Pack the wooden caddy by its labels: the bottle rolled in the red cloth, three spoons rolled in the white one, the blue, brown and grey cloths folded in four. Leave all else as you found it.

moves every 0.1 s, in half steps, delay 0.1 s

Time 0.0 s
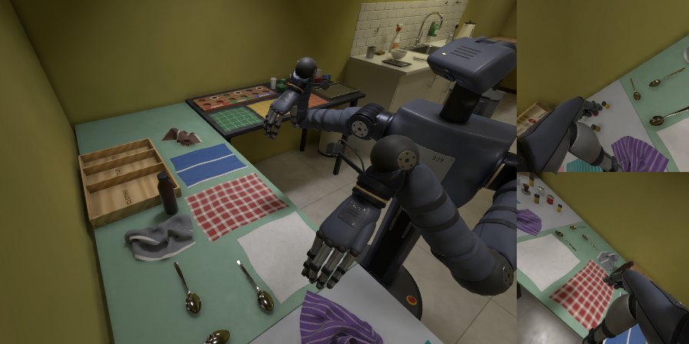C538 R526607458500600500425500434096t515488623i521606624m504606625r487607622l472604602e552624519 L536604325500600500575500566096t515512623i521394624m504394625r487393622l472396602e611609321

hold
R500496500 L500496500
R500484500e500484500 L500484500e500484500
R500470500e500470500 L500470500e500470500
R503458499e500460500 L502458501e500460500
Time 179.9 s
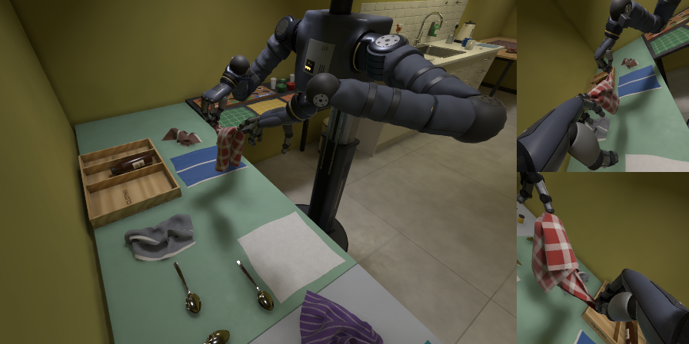C538 R463601458483596480435474429000t513542625i520551626m503551626r488547622l472549609e483607552 L511590405491599508582512444096t515494624i521413626m505351606r487412622l473411609e611553370

R499508502 L497498489503532506500
R499506502 L496500491503530504500
R500506500 L496498491503526504500
R500504500 L497498494501520503500
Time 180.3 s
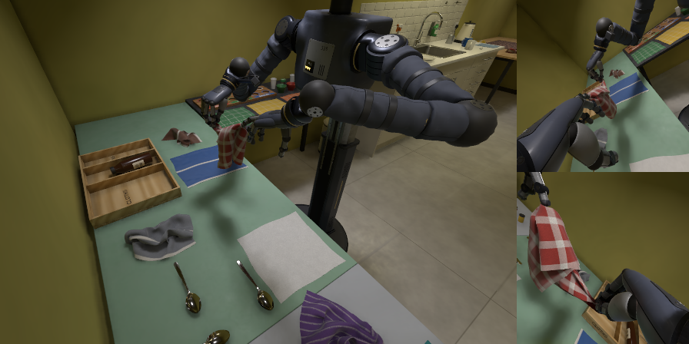C538 R462602459483597480435474429000t513542625i520551626m503551626r488547622l472549609e483607553 L510590403490599512567516427096t515494624i521413626m505351606r487412622l473411609e607555370

R500502500 L497500496501514503500
L498498499502508501500
L500498500500502500500
hold
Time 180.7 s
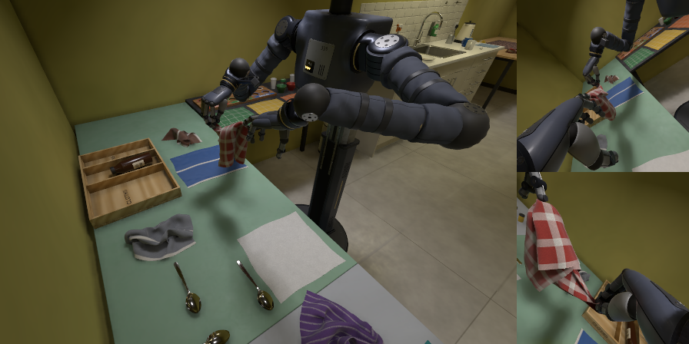C538 R462603459483596480435474429000t513542625i520551626m503551626r488547622l472549609e484607553 L510589403490599513561517423096t515494624i521413626m505351606r487412622l473411609e605556369

hold
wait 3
L504500497
L505498496
L505496494e507490499
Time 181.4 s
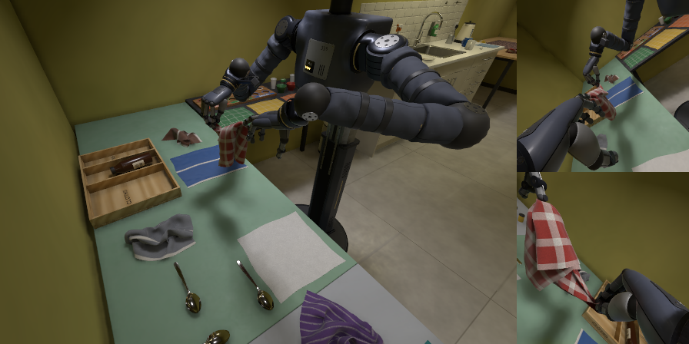C538 R462603459483596480435474429000t513542625i520551626m503551626r488547622l472549609e484607553 L510589402490599513562517423096t515494624i521413626m505351606r487412622l473411609e605556370

L506496492
L507496490
L506496492
L506494492
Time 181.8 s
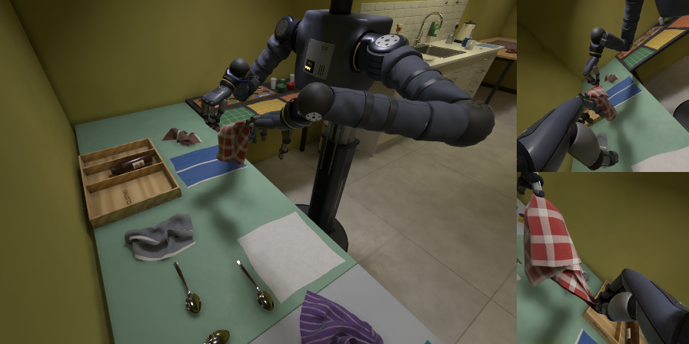C538 R462603459483596480435474429000t513542625i520551626m503551626r488547622l472549609e484607553 L511589400490599513562517423096t515494624i521413626m505351606r487412622l473411609e607554369

R499502502 L507494490
L507494490
L506496492
L506496492
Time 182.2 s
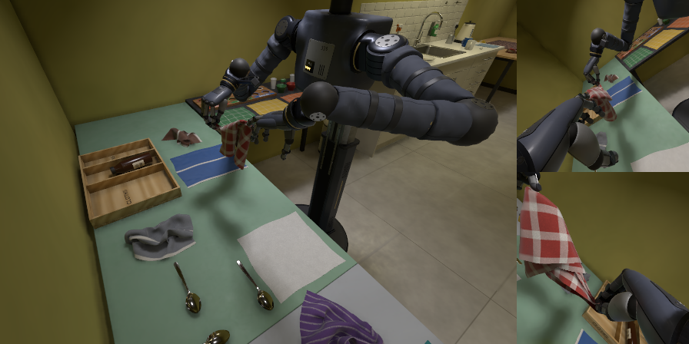C538 R463603459483596480435474429000t513542625i520551626m503551626r488547622l472549609e484607553 L513588399490599513561516423096t515494624i521413626m505350605r487412622l473411609e608554370

L509494491
L509494491
L506494492
L507494490
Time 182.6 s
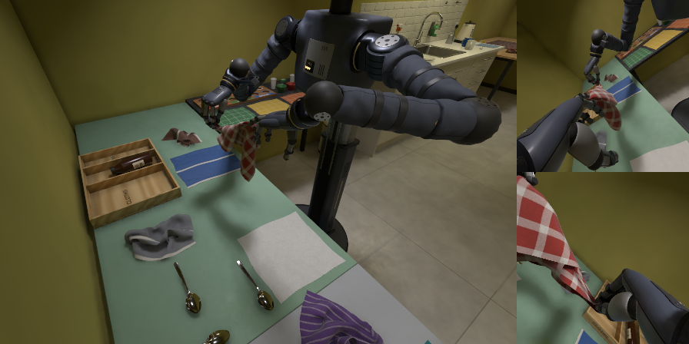C538 R463603458483596480435474429000t513542625i520552626m503551626r488547622l472549609e484607553 L514587397490599513562516423096t515494624i521413626m505350604r487412622l473411609e609553370

L507494490
L507494490
L506494492
L506496492
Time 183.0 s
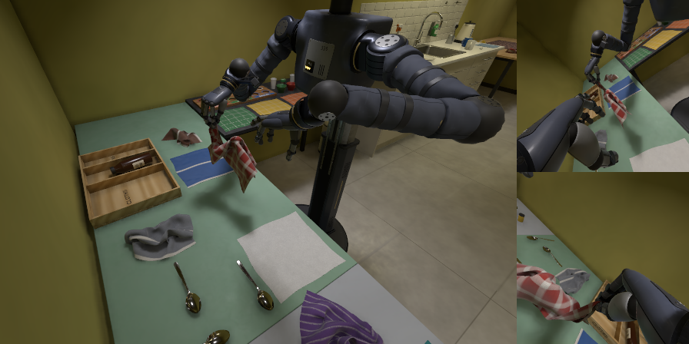C538 R462603459483596480435474429000t513542625i520551626m503551626r488547622l472549609e484607553 L516586395490599513562517423096t515494624i521413626m505351605r487412622l473411609e611553370

L506496492
L506496492
L505496494
L505498496
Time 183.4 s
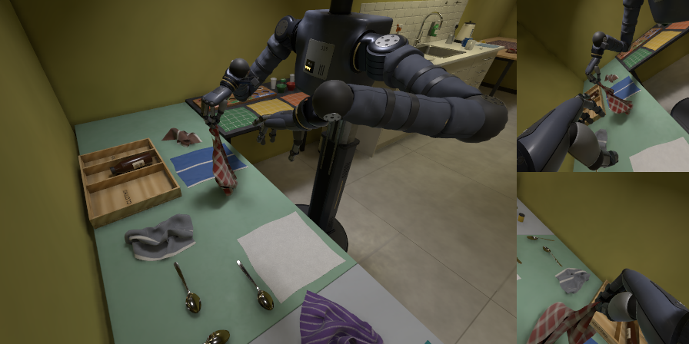C538 R462603459483596480435474429000t513542625i520552626m503551626r488547622l472549609e484607553 L517585393489599513562517423096t515494624i521413626m505351605r487412622l473411609e612552370

L504498497
hold
hold
L500500500
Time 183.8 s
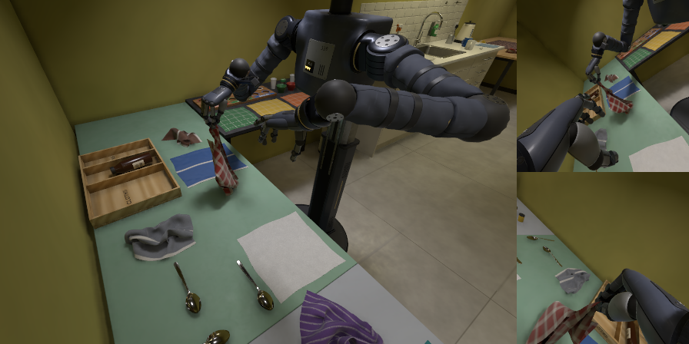C538 R462603459483596480435474429000t513542625i520552626m503551626r488547622l472549609e484607553 L518584392489599513562517423096t515494624i521413626m505351605r487412622l473411609e613552370

hold
hold
hold
hold
